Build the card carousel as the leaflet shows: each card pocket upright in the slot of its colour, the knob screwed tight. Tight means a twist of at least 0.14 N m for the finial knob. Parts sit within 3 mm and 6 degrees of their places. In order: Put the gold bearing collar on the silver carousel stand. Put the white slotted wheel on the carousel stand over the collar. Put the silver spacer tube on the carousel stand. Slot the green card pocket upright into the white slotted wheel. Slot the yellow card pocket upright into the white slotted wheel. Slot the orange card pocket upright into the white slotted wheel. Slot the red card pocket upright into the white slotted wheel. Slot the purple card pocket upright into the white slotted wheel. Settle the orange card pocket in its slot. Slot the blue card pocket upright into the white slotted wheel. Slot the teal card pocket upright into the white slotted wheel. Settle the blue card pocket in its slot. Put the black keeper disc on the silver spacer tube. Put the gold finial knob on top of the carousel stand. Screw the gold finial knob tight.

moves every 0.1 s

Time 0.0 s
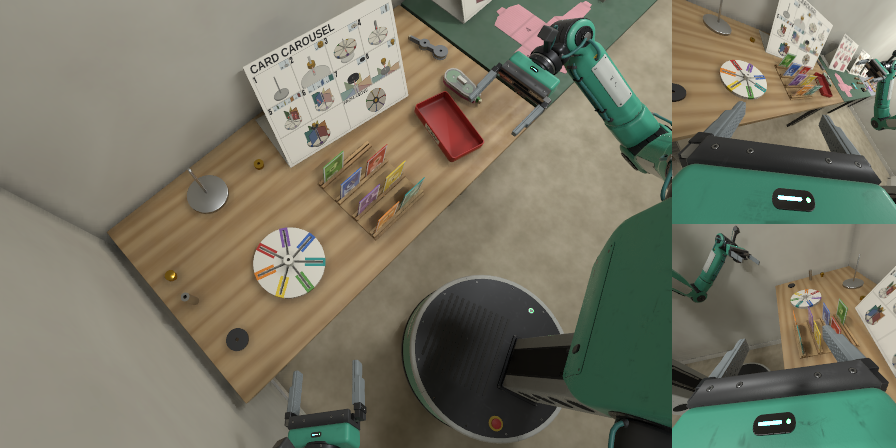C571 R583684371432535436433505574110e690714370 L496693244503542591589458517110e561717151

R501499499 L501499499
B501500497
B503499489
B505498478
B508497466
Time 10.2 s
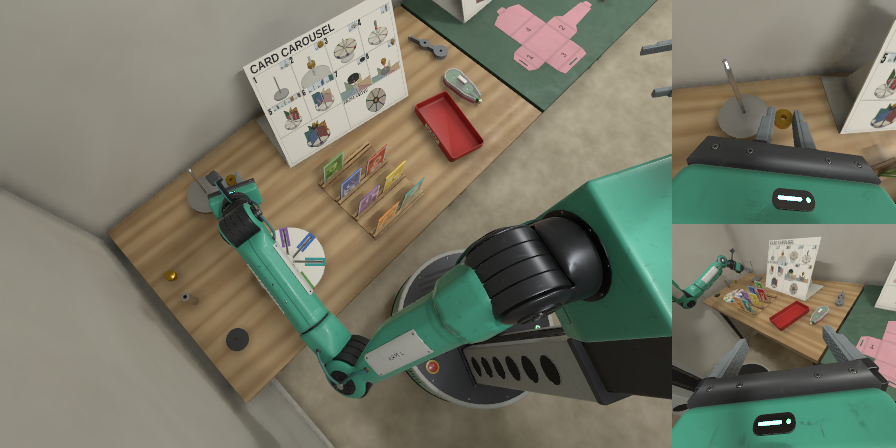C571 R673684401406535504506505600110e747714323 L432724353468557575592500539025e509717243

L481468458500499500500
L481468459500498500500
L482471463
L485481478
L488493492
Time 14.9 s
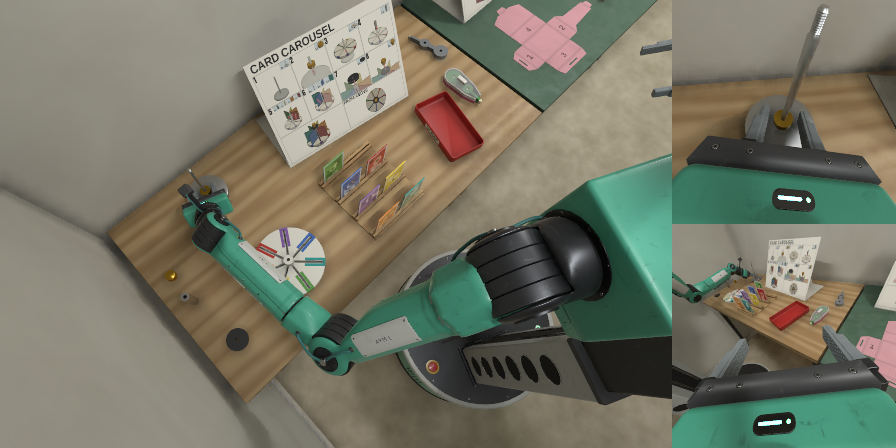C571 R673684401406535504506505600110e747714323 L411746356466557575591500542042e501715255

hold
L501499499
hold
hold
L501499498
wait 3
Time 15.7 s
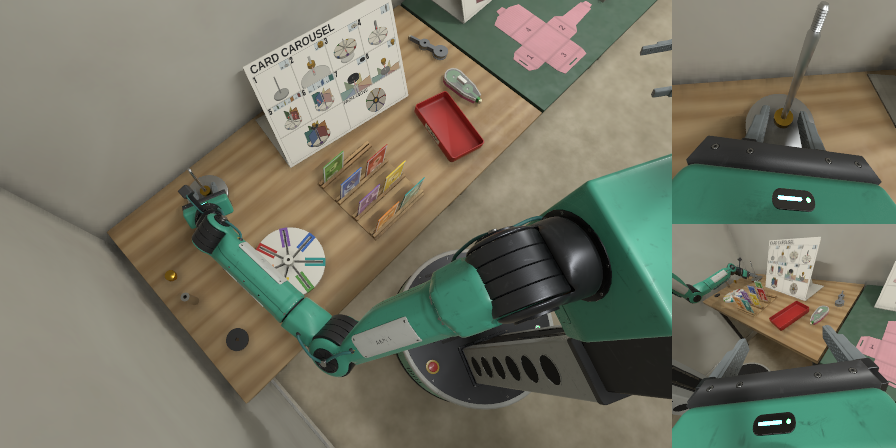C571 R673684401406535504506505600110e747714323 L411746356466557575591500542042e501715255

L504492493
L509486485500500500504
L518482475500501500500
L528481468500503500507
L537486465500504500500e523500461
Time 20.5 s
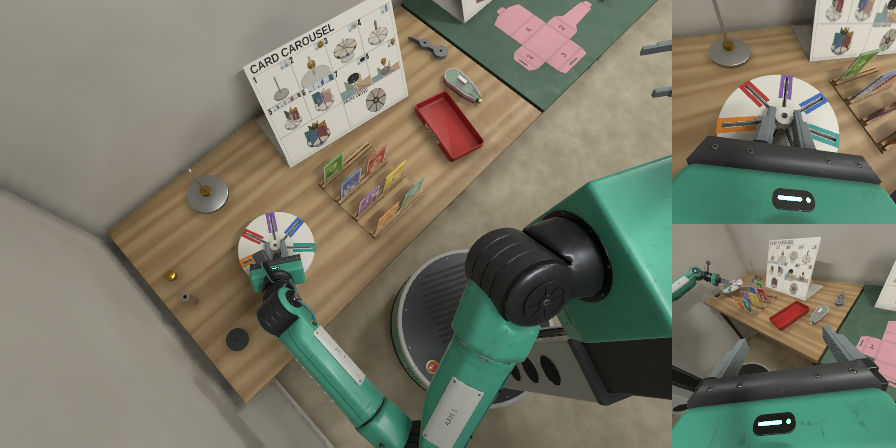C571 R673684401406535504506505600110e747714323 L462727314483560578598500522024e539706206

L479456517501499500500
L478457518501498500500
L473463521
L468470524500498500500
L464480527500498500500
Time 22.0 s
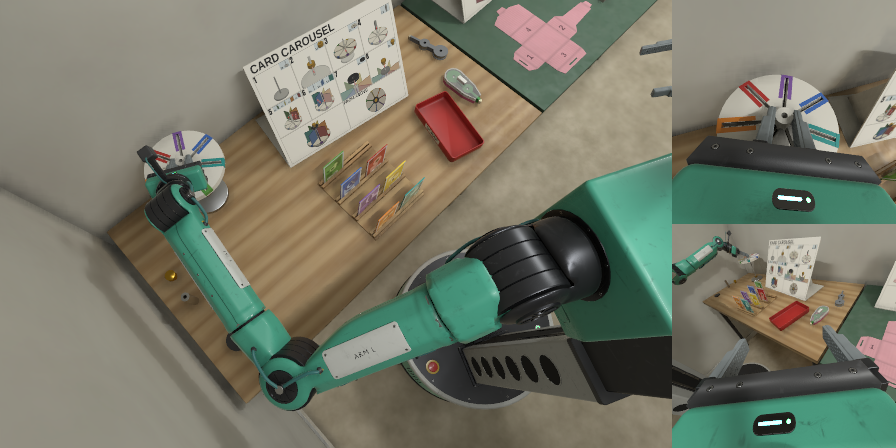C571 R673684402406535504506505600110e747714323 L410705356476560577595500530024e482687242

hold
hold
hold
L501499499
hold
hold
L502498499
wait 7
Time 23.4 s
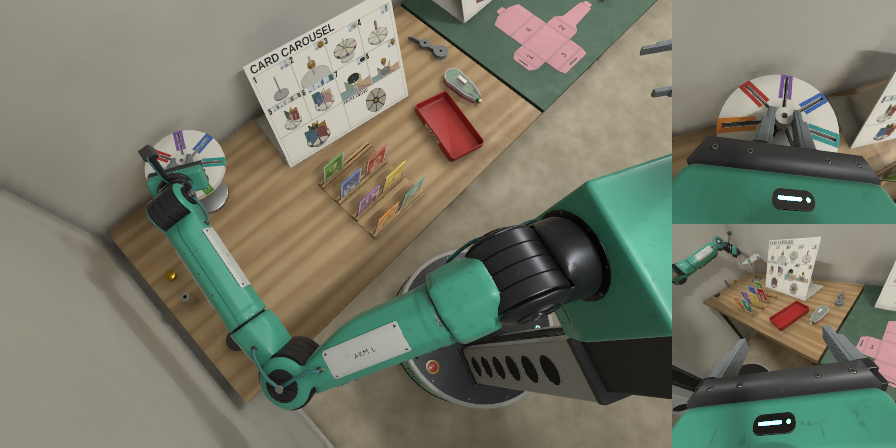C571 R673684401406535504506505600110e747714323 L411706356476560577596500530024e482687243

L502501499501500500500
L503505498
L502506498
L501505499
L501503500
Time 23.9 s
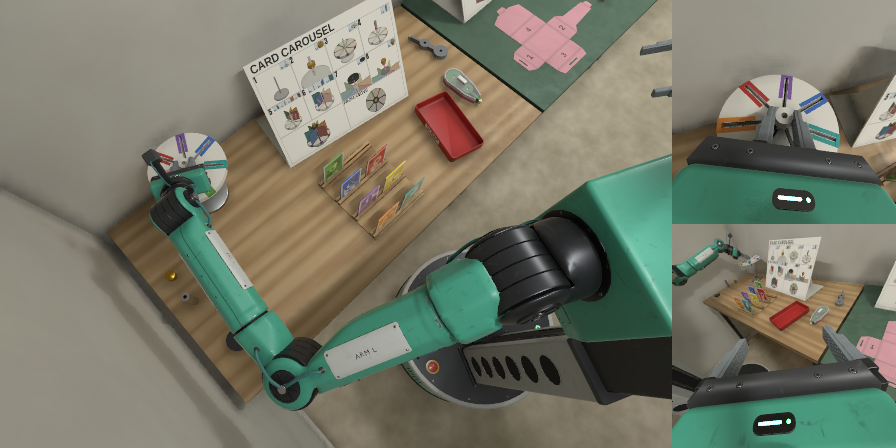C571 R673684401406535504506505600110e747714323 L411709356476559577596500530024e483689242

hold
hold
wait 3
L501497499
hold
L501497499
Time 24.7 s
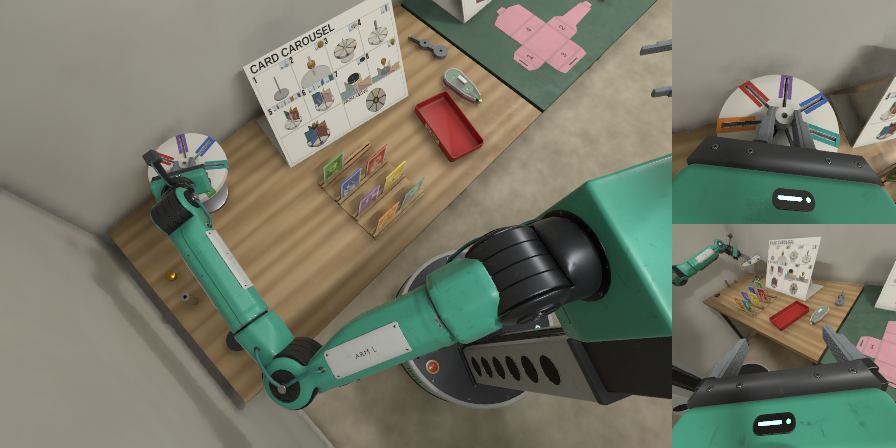C571 R673684401406535504506505600110e747714323 L411709356476559577596500530024e483689242

hold
hold
L501504499
L501512499
L501522499
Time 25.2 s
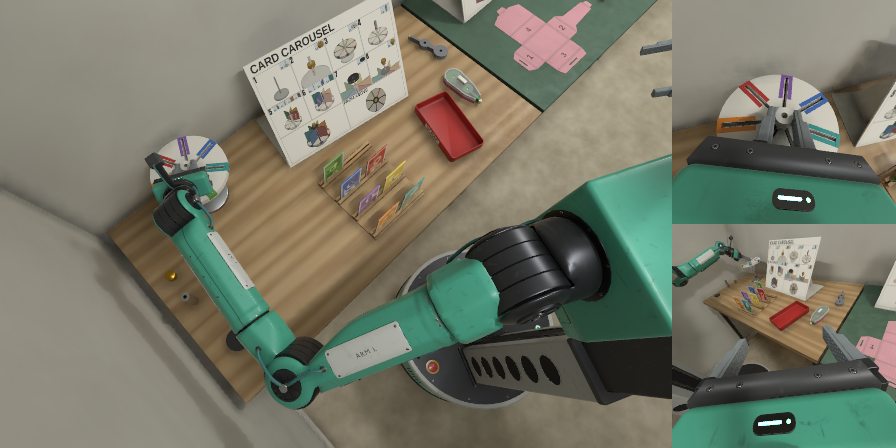C571 R673684401406535504506505600110e747714323 L411713356476559577596500530024e483690243

L502531500
L502538500
L501541500
L501537500
L502530499e509515509
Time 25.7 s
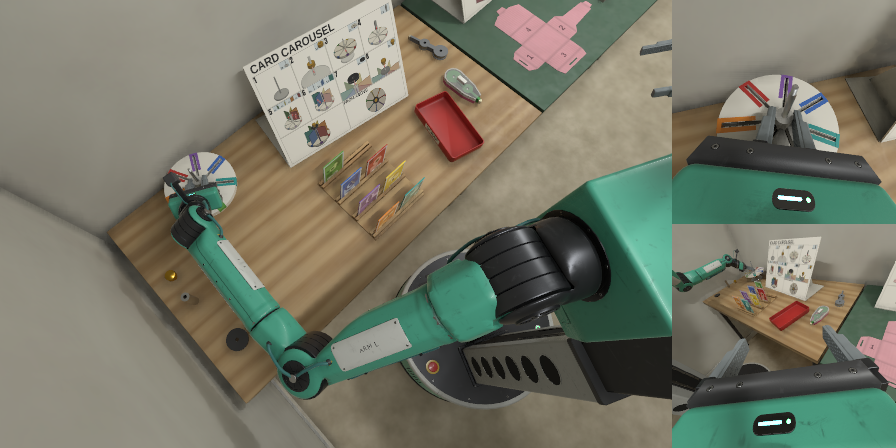C571 R673684401406535504506505600110e747714323 L411734356476559577596500529024e488698246

L502520499e507511507
L501511500e503506505
L501503500
hold
hold
L502500500500500499515
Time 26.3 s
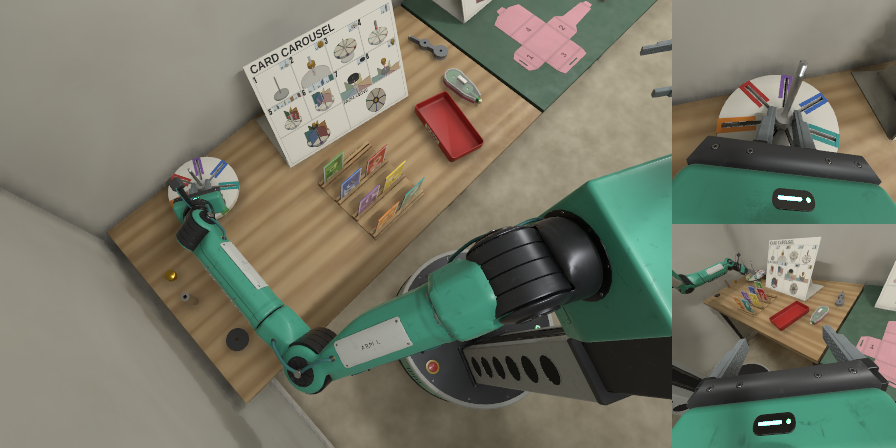C571 R673684401406535504506505600110e747714323 L411739356476559577595500530024e490701248

hold
hold
hold
hold
hold
L502492492
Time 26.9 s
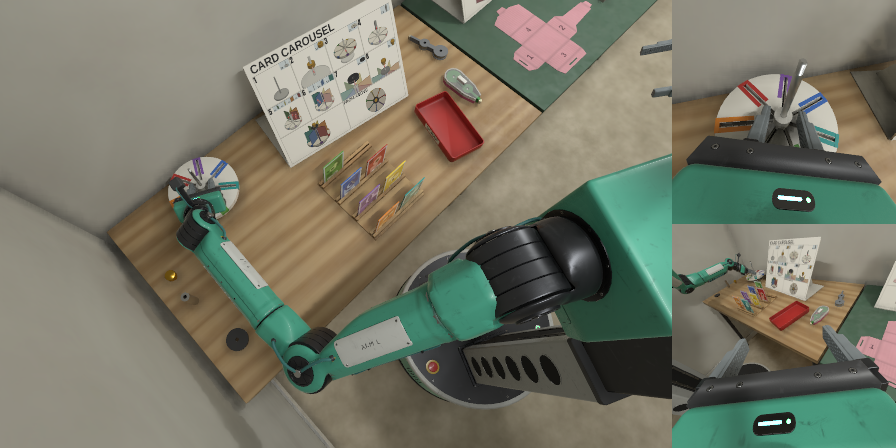C571 R673684401406535504506505600110e747714323 L411739356476559577596499530039e490701248

L505485482500499500503
L505480469500496500500
L504480459500493500506e514494464
L501485451501489501500e521499463
L498491447501485501503e526503464
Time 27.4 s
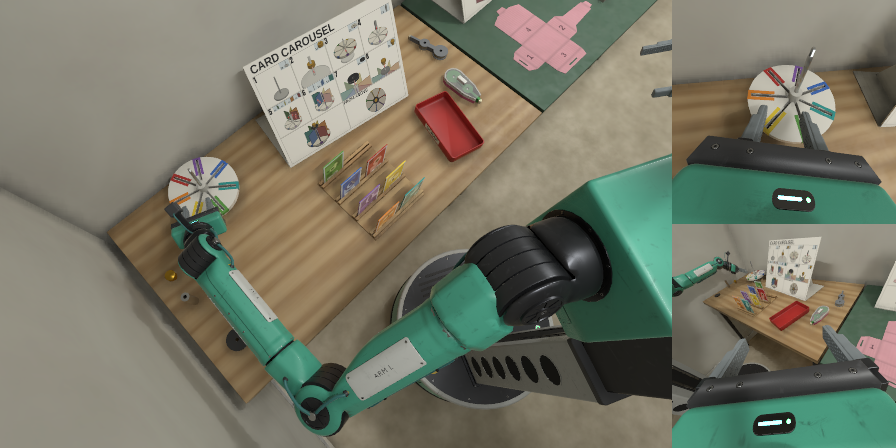C571 R673684401406535504506505600110e747714323 L413730335466559573591500543051e496698231

L496494446500483500500e528506469
L495494445500483500500
L496495444501483500500
L496495444501483500500
L496495444500483500500
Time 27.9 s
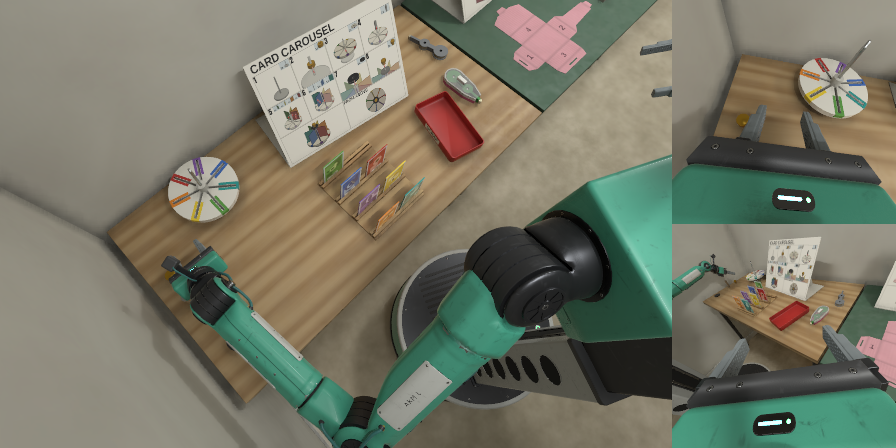C571 R673684401406535504506505600110e747714323 L411727305444558559572499569051e513702216

L497495445500483501500
L497498447500483501500
L497503453500485500500
L498511472500491500500
L500517490
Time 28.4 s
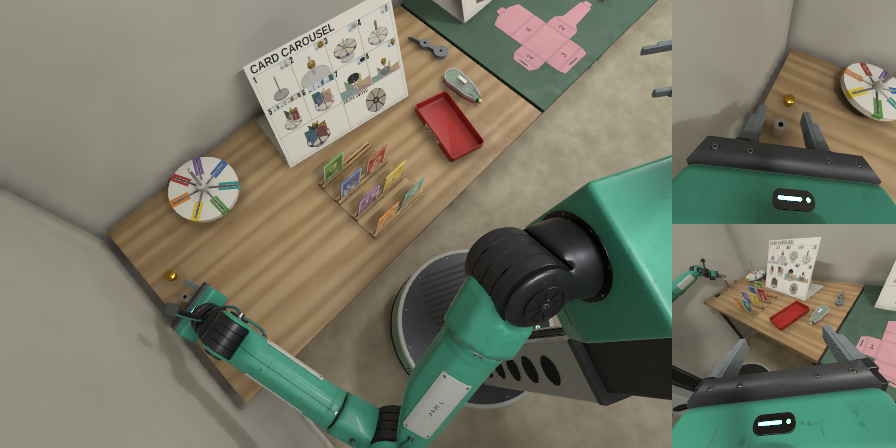C571 R674684401406535504506505600110e747714323 L409729283431558544554500584051e527707212

L500512499
hold
hold
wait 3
L500500500
hold
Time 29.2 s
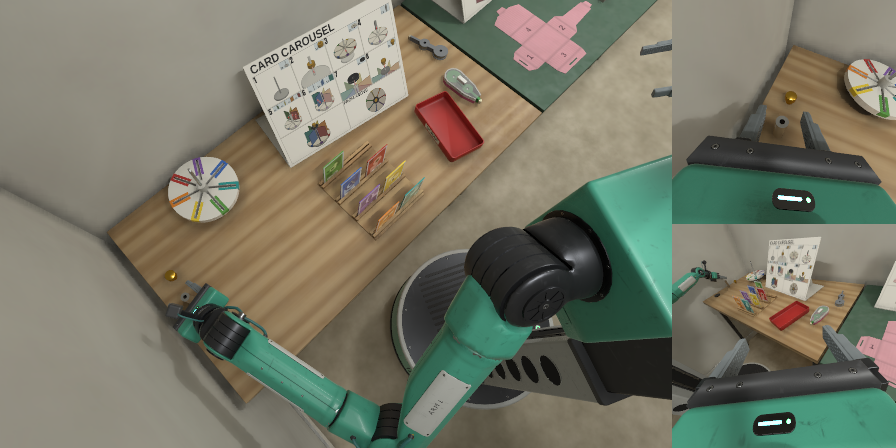C571 R673684401406535504506505600110e747714323 L409732283431558544554500584051e527708213

hold
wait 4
L500509499501500500493
L500519499501500500488
L500522499
L500520499
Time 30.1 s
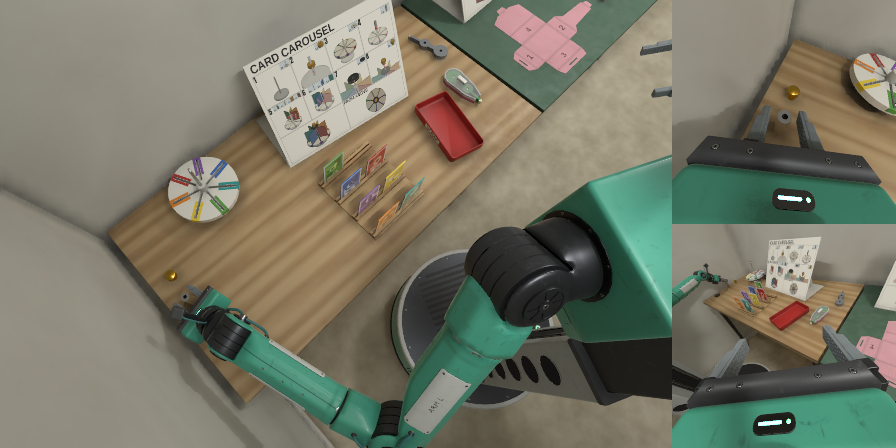C571 R673684401406535504506505600110e747714323 L409738283431557545554499584039e528710214

L501512499
hold
hold
hold
L500500500500499500461
hold
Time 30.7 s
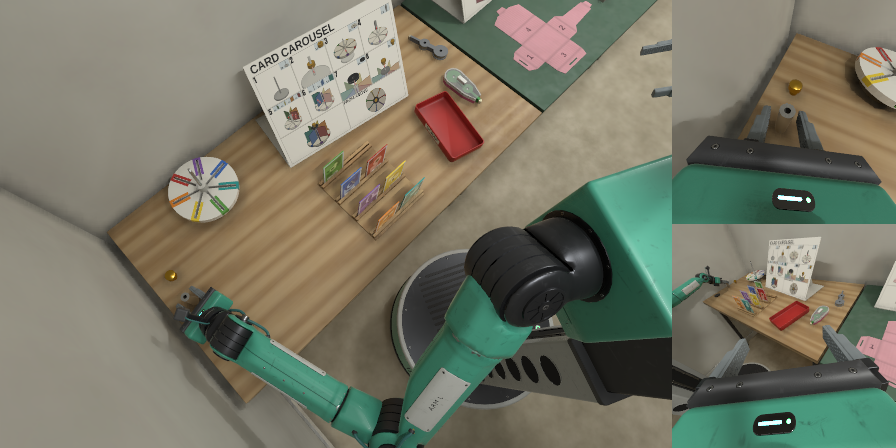C571 R673684401406535504506505600110e747714323 L409742283431557544554499584029e529711215

L501499500
hold
hold
hold
L500490501500501500500
L501480504
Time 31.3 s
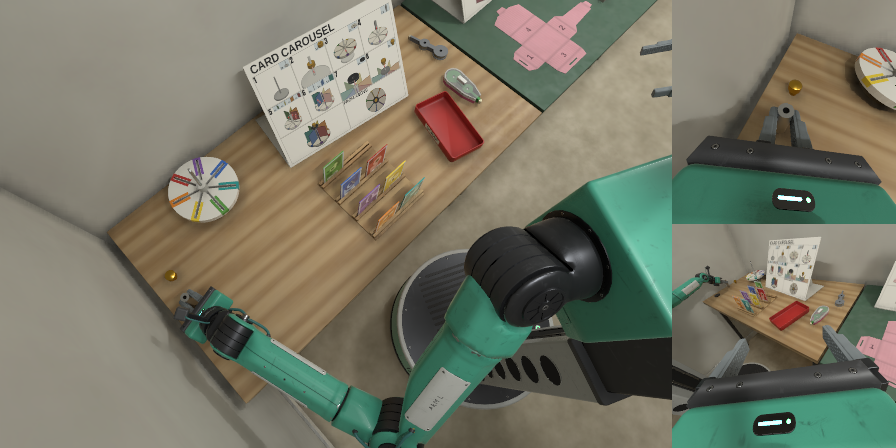C571 R673684401406535504506505600110e747714323 L409740283431557544554499584019e529711215

L504473516500503500500e491493497
L508469529500505500500
L510469537500507500500
L510471541500508500500
L510471543500508500500
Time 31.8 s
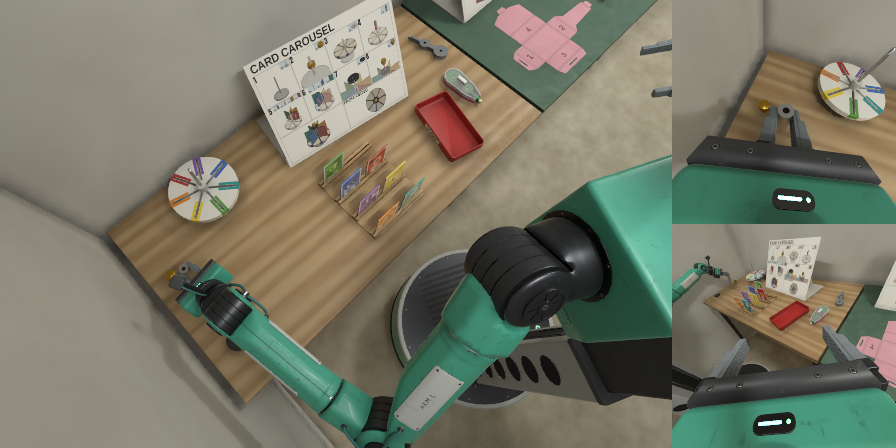C571 R673684401406535504506505600110e747714323 L413725299436558551562500579019e521708216

L511471543500508500500
L511471542500508500500
L511471542501508500500
L511471542501508500500
L511471542500508500500e472487514
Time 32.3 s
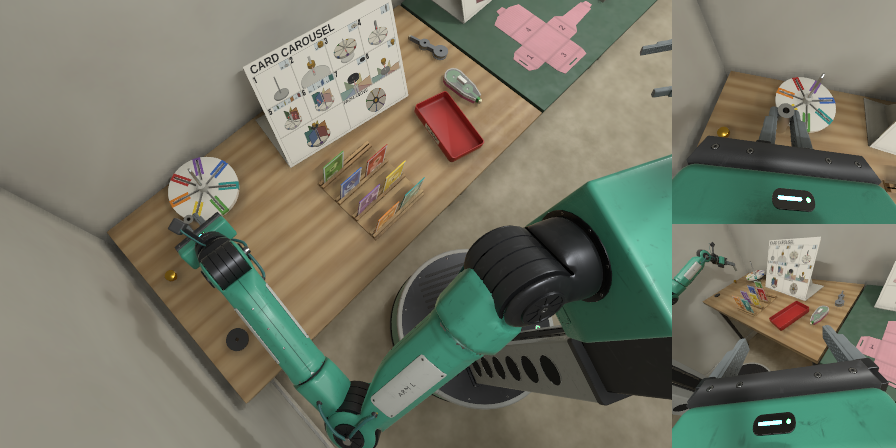C571 R673684401406535504506505600110e747714323 L418710324444558560573499569019e508705224

L511471540500507501500e472485515
L509475537501507500500
L503487529500505500500
L498497519500502500500
L498500509
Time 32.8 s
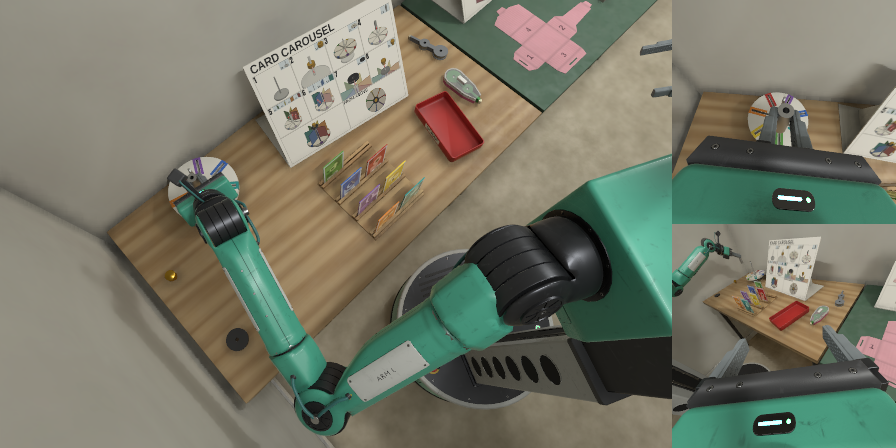C571 R673684402406535504506505600110e747714323 L421700342450558565579500561019e495698232

hold
hold
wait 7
L501499499
hold
hold
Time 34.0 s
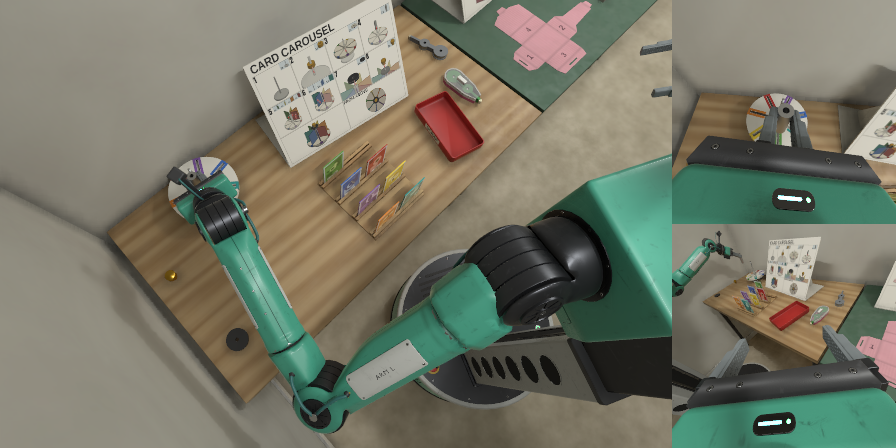C571 R673684401406535504506505600110e747714323 L421701342450558565579500561019e495699232

L495499506
L489499515
L484500522
L482501524
L485500521
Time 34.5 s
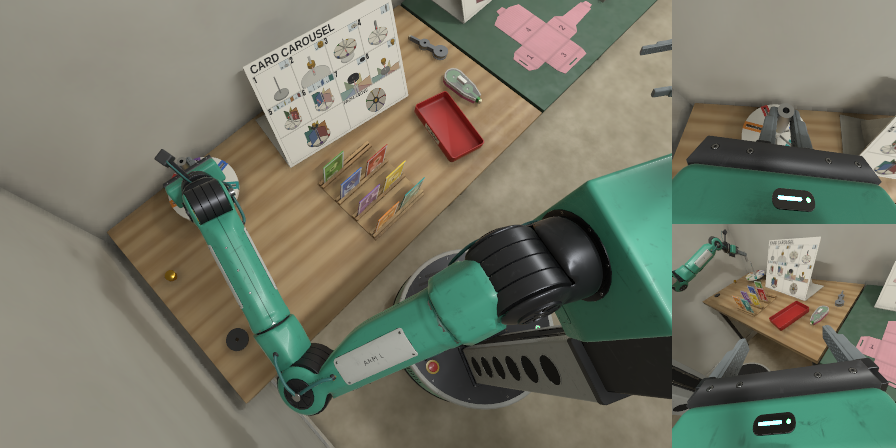C571 R673684402406535504506505600110e747714323 L413702352450558565579500561019e488695240

L489501516
L494504508
L499507502
L502510499
L501513499
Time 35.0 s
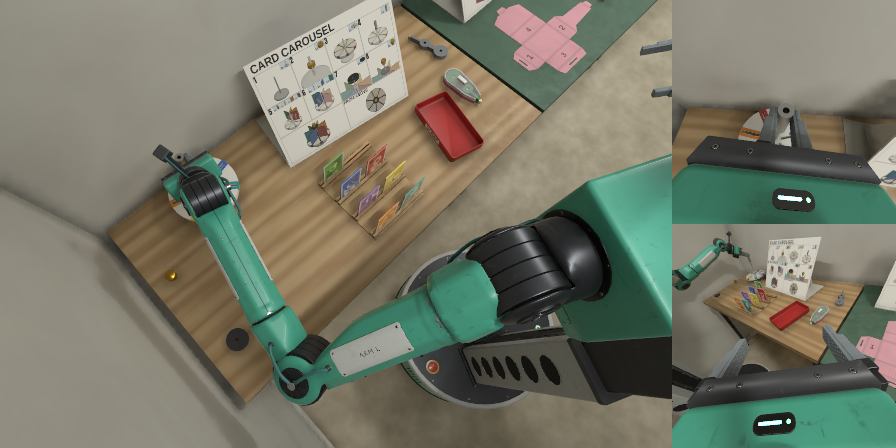C571 R673684401406535504506505600110e747714323 L410706356450558565579500561019e486695244

L501523499
L501533499
L501536499
L501532500
L501522500
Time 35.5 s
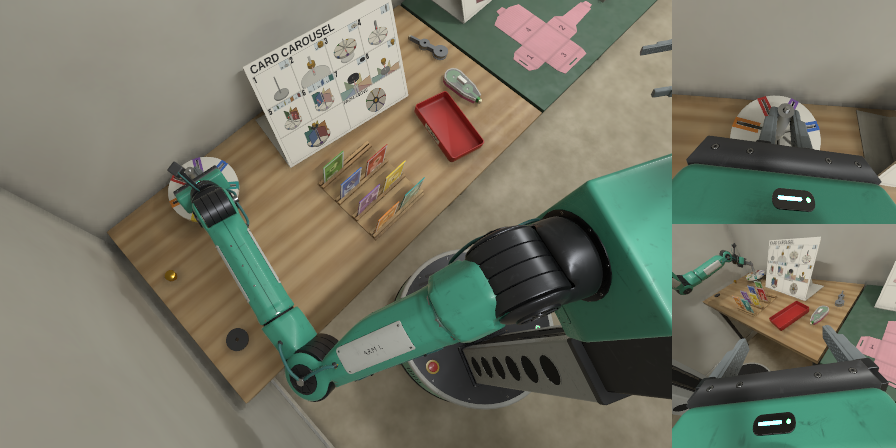C571 R673684401406535504506505600110e747714323 L410723356450558565579500561019e491701245

L501512499
L501504499
hold
hold
L501501499500500500516
hold
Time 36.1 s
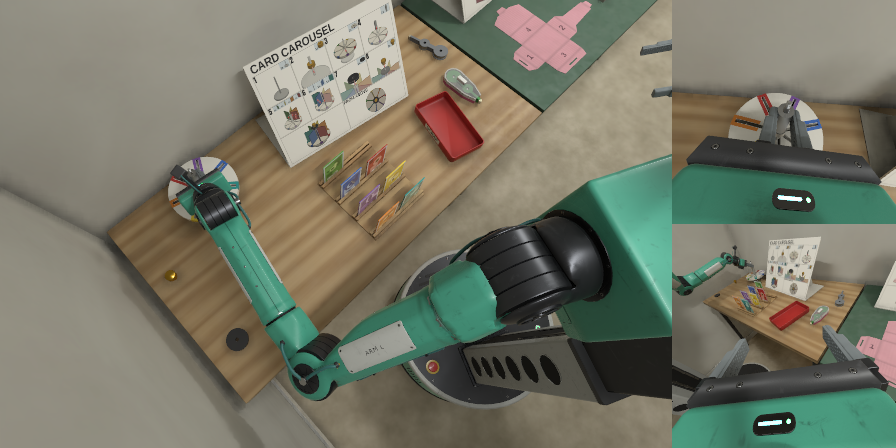C571 R673684401406535504506505600110e747714323 L410725356450557565579500561019e492703245

hold
hold
hold
hold
L506492493
L512485487500501500500
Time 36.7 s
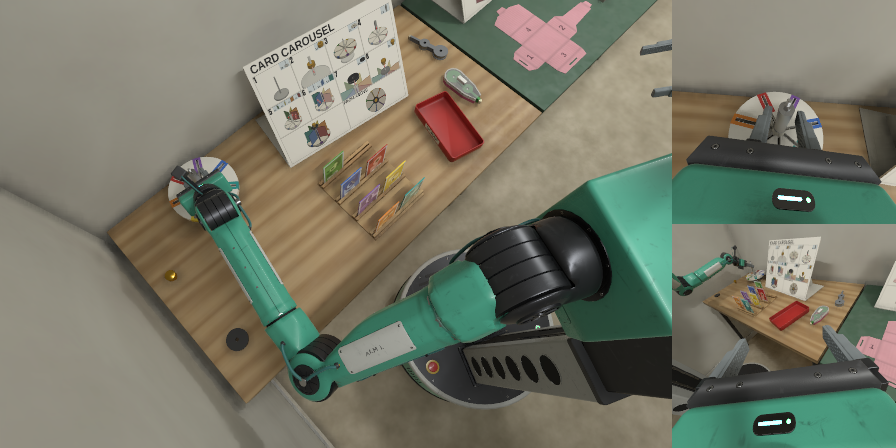C571 R673684402406535504506505600110e747714323 L411724355450557565579500561035e493703243

L523481486500506500500
L533482490499511500500
L537488499499515500500e498483478
L538494508499518500500e494482484
L539498511499519500500e493483489
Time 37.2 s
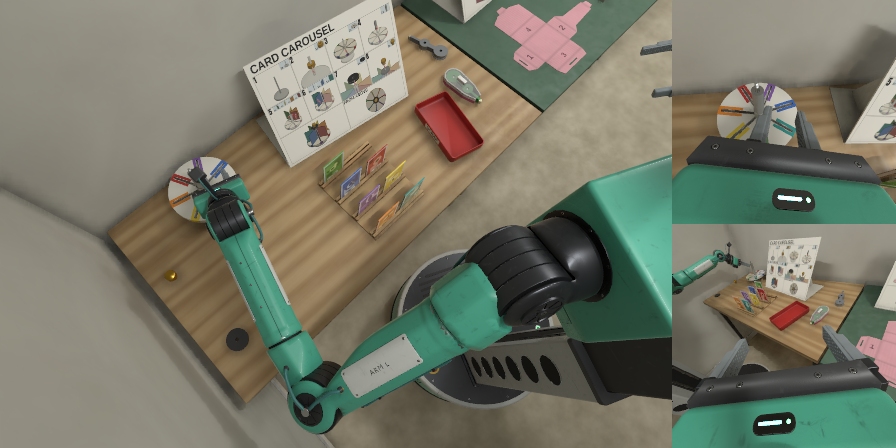C571 R673684401406535504506505600110e747714323 L428718352465558573591501542035e493695232

L539498511499519500503
L540498510499519500500
L540498510499520500496
L539498510499520500500
L539497509499519499500
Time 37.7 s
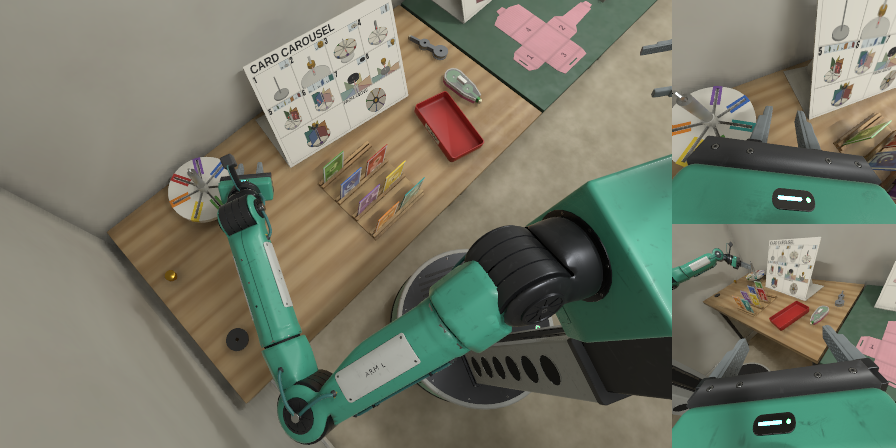C571 R673684401406535504506505600110e747714323 L450717359493560580600502507034e489689229

L540498509499519499500
L540497509499520500500
L539498508499520500500
L539498508499519500503
L539497508499519500500
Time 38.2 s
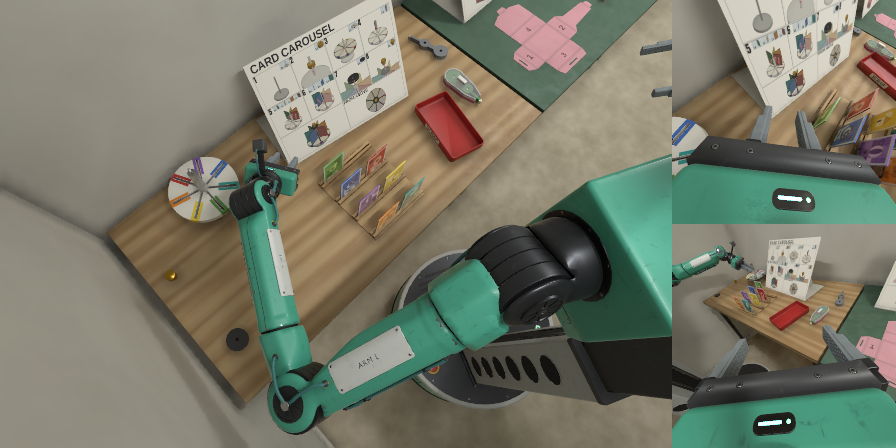C571 R673684401406535504506505600110e747714323 L472717364523562575596501471037e485686233

L539498507499519500495
L539498507499519500500
L538498507499519501500
L537500506499519501500
L534504505499517500500
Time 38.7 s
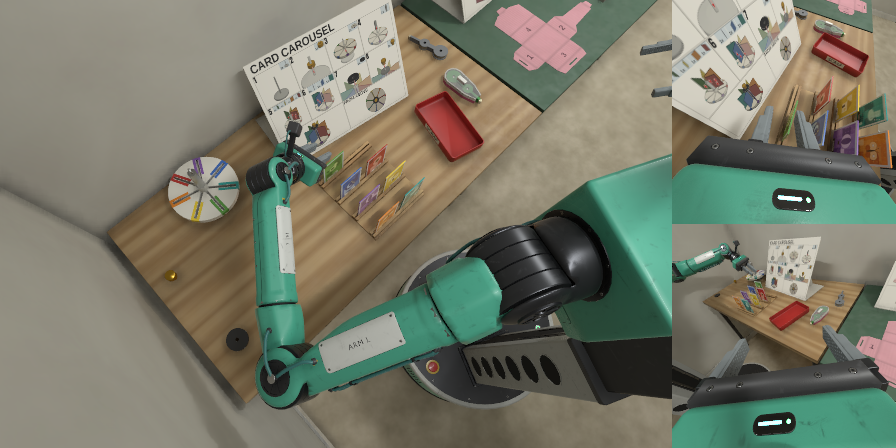C571 R673684401406535504506505600110e747714323 L493716368547564561579501438032e480685243

L523511503500512500500
L511516501500506500500
L504511500
hold
L500500499
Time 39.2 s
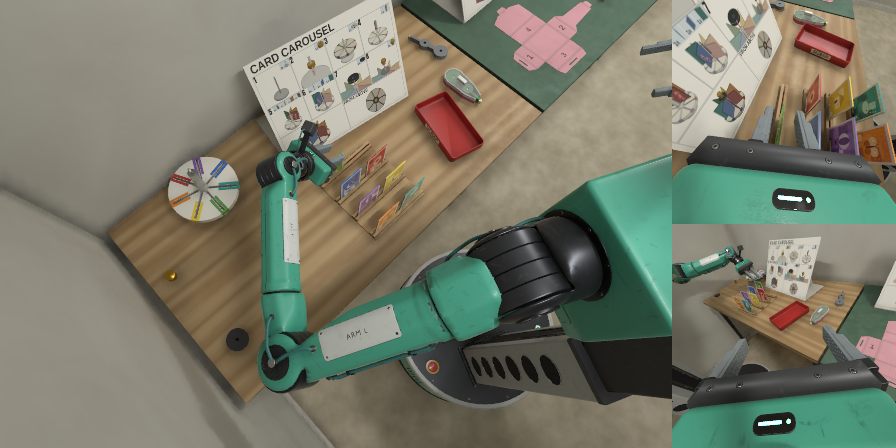C571 R673684401406535504506505600110e747714323 L499722370554564555571500430032e480688247

hold
hold
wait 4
L500507499500501500493
L500515499500501500486
L500517499500501500500
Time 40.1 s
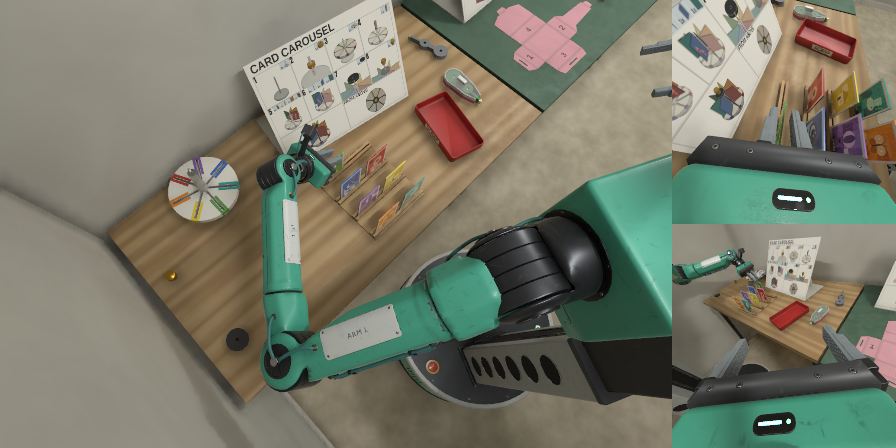C571 R673684401406535504506505600110e747714323 L499727369554564554570500429018e481690248

L500515499500502500500
L501508500
hold
L500499499
hold
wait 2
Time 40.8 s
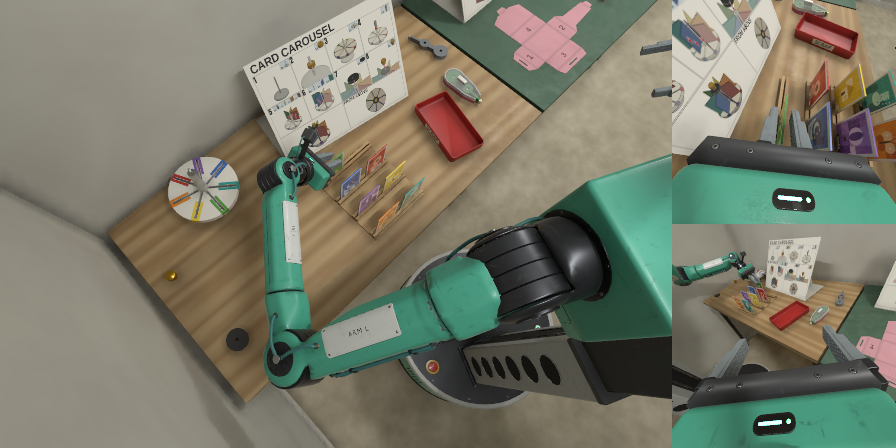C571 R673684401406535504506505600110e747714323 L499730369555564553569500428018e482692249

L501499499500500500482
hold
hold
hold
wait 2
L500489499
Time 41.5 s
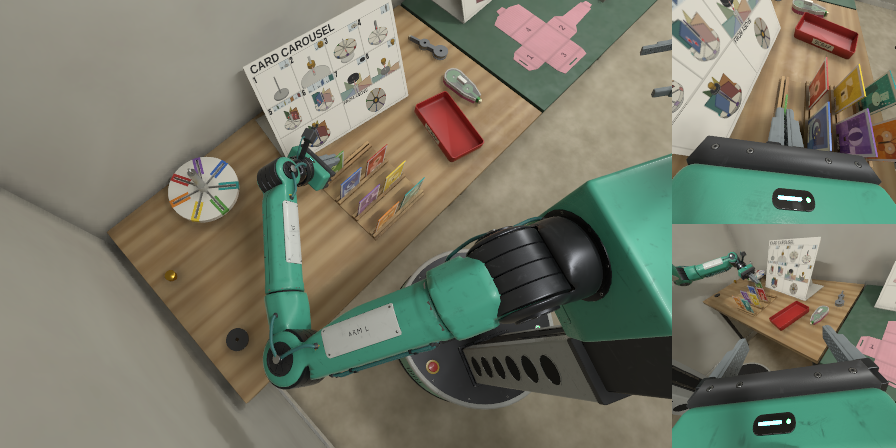C571 R673684401406535504506505600110e747714323 L499729369555564553569499428002e482692248

L498478499500499500500
L491472497500494501500
L482473494501488500500e497485484
L474482491501485500500e502490479
L470492490500482500500
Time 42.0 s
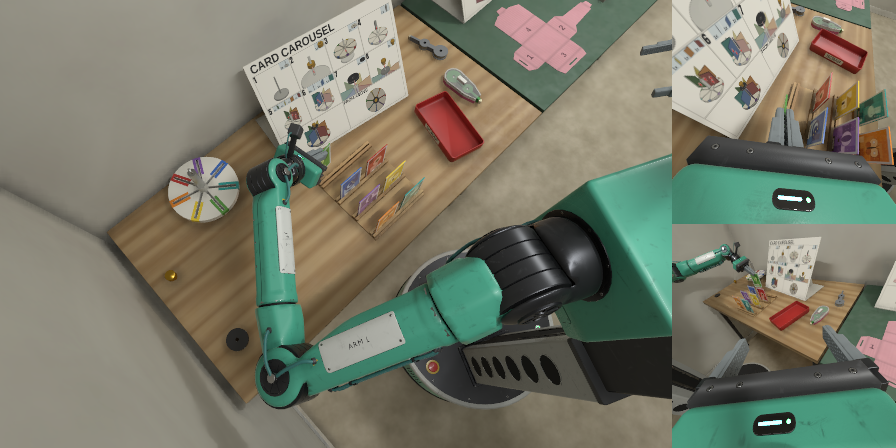C571 R673684401406535504506505600110e747714323 L489718367544564563582500443002e480685242

L469495491500481499500
L468496490500481500500
L468497490500481500500
L469496490500481500500
L469496489500481500500
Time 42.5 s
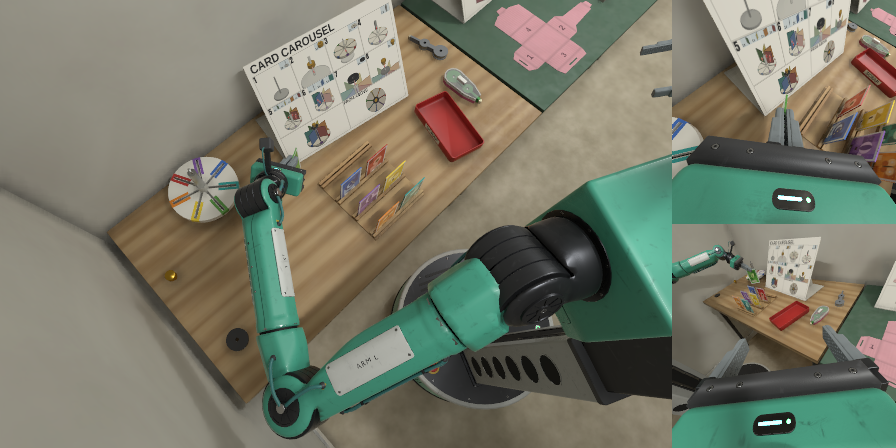C571 R673684401406535504506505600110e747714323 L472716362519564574597500476002e484683232

L468496489500481500500
L468496489500481500500
L468496489500481501500
L468497488500481501500
L469496488500481500500
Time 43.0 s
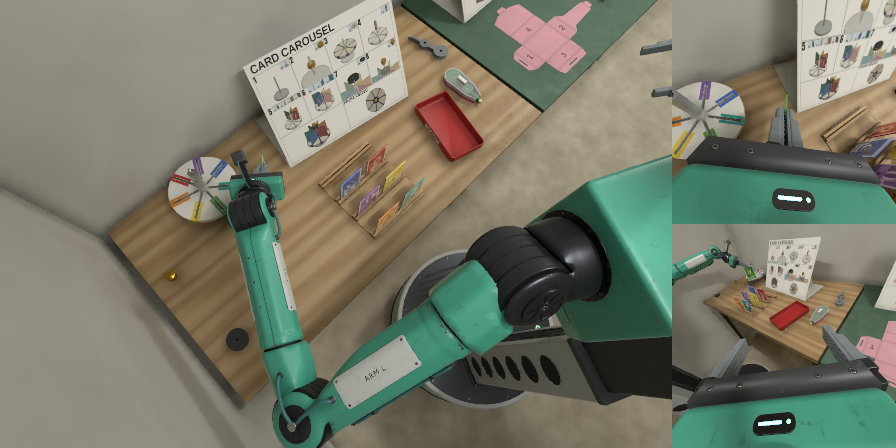C571 R673684401406535504506505600110e747714323 L453714355491564576599500512002e489684226

L469496488500481500500
L468496488500481500500
L468496487500481500500
L469497487500481500500
L469496487500481500500
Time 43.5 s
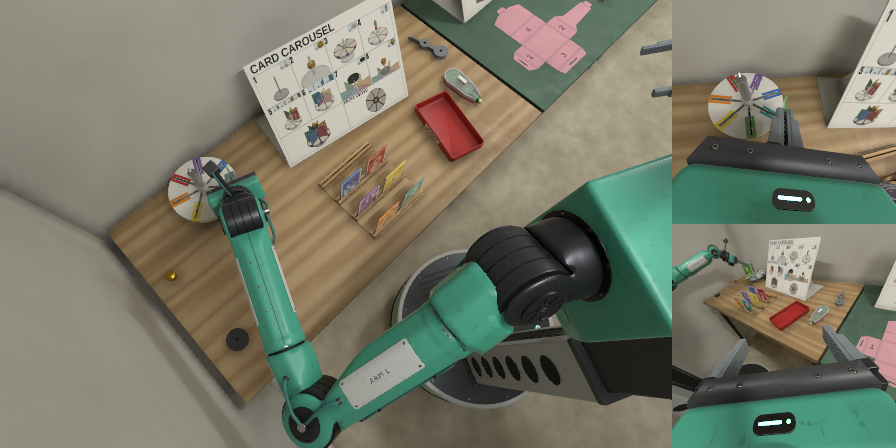C571 R673684401406535504506505600110e747714323 L436713349465564568589499546002e492690226

L469496487499481500500
L468498488500481500500
L470502491500483500500
L478508498500489501500
L486512504
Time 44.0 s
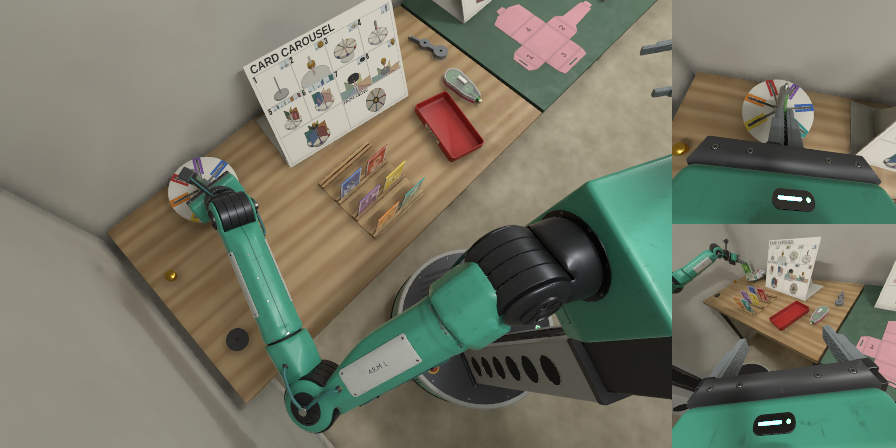C571 R673684401406535504506505600110e747714323 L420715345447564556572500569002e492695233

L494508504500499500500
hold
L501499499
hold
hold
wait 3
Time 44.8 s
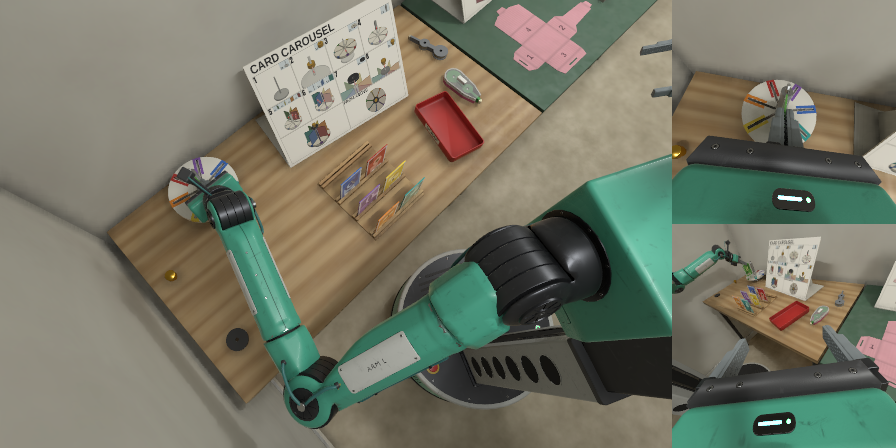C571 R673684401406535504506505600110e747714323 L419716346447564555572500569002e491696234

L499501503e497497502
L497504505
L498505504
L500506501
L501507499
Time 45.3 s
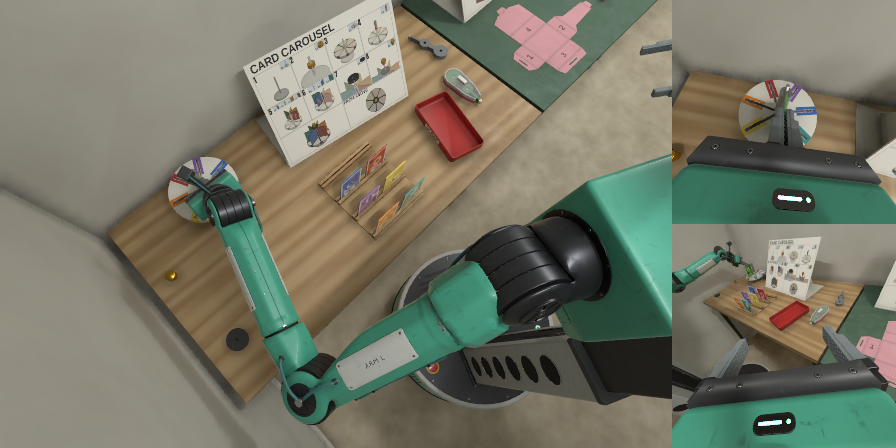C571 R673684402406535504506505600110e747714323 L418719348447564555572500569002e491696236

L501508499
L501508499
L501506499
hold
hold
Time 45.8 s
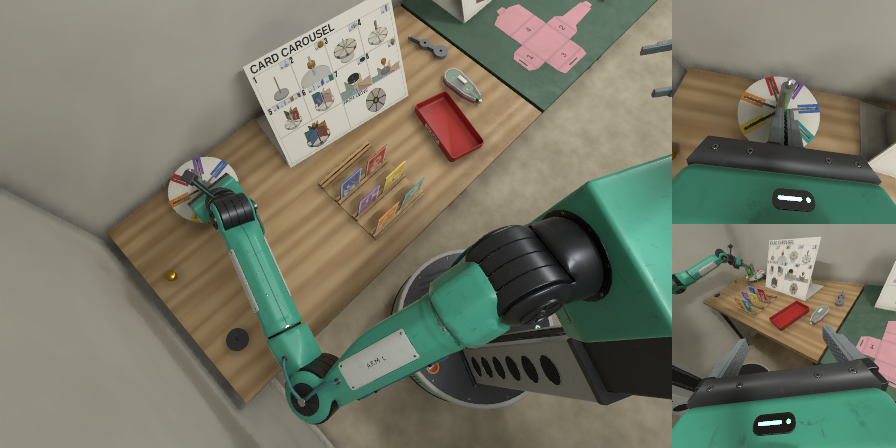C571 R673684401406535504506505600110e747714323 L418722347446563556572500569002e492697236

hold
L500501500499500499514
L500501500499500499507
L500500499500500500500
hold
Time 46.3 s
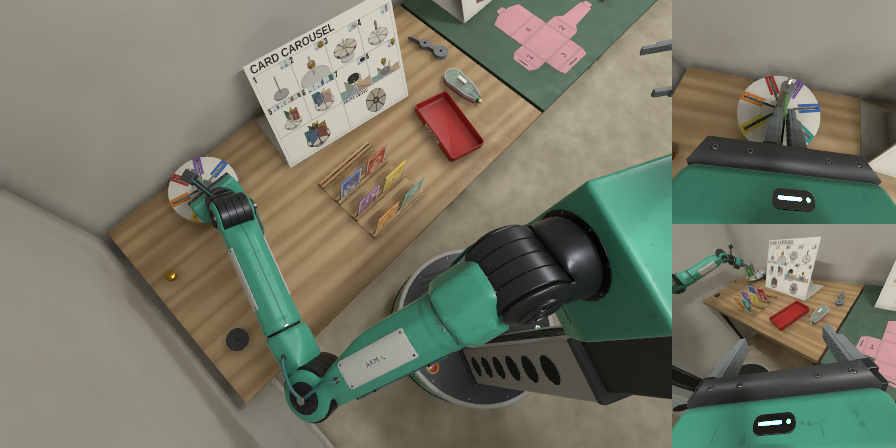C571 R673684402406535504506505600110e747714323 L418723348447564555572500569008e492697236

hold
hold
hold
L501497499500500500509
L502494498500500500514
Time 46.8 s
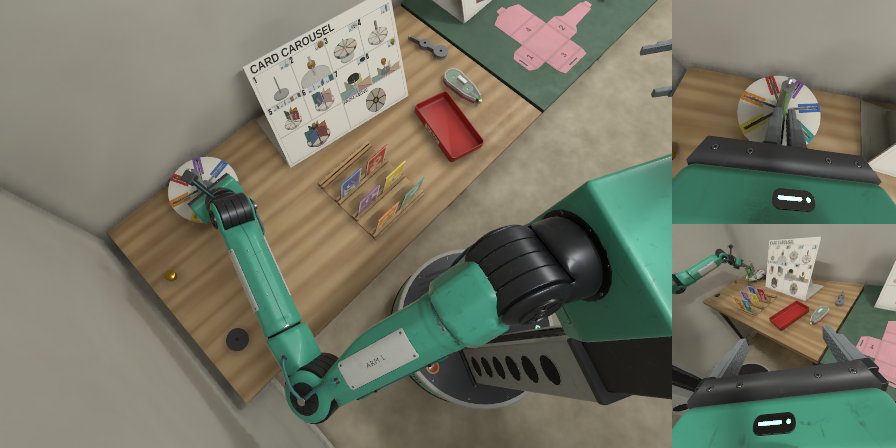C571 R673684401406535504506505600110e747714323 L418722347447564555572500569016e492697236

L503488497
L506481496
L512476499500504500500
L521477502500508500500
L534486505500512500500
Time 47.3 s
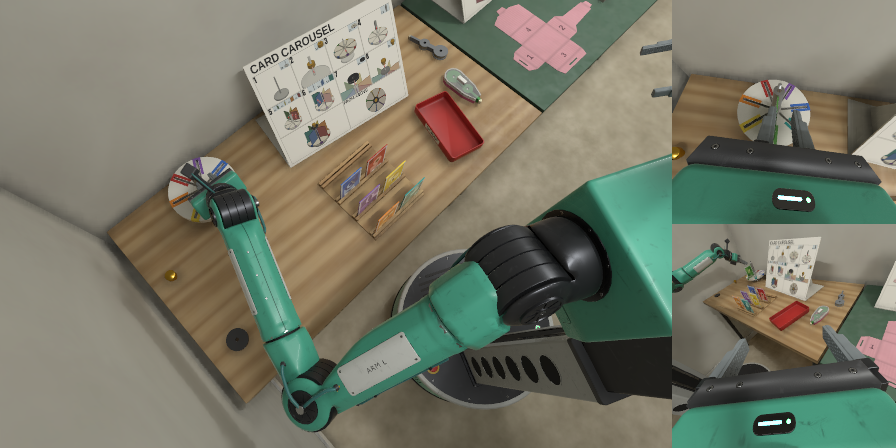C571 R673684401406535504506505600110e747714323 L424713347450564558576500565022e491694233

L545496507500517500505e504492484
L550500508500519500500e504491483
L552500508501519500500e504492486
L552501508501519500500e503492488
L552501508500519500500
